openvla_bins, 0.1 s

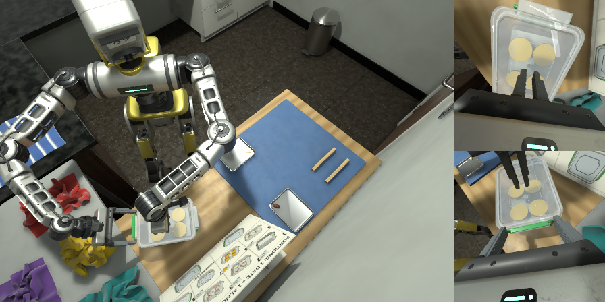R -328 264 850, 76 19 62, 15 88 -45, 95. L -210 243 853, 1 46 89, 16 88 -45, 13. Base. Camera 960, -1 -45 -89

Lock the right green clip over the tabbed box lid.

129 128 128 128 128 128 210 128 128 128 128 128 128 31 128 128 128
